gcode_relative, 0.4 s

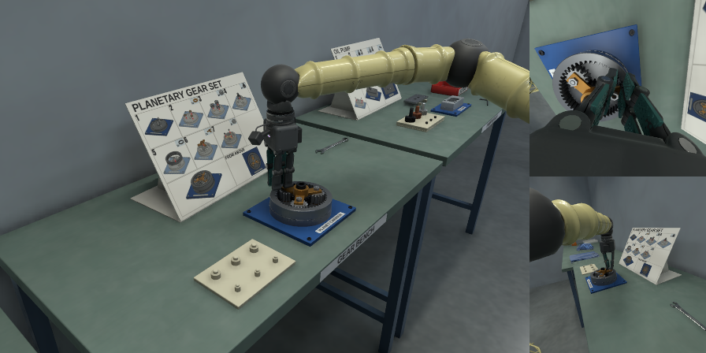R 787 -102 83, -1 0 -100, 85 -53 -1, 13. Base. Camera 292 634 530, 53 -72 -44, -81 -59 0

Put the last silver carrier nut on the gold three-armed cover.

G91 G1 X8.3 Y-13.2 Z-0.3 A-0.1 B-0.1 C-45.8 S0.0
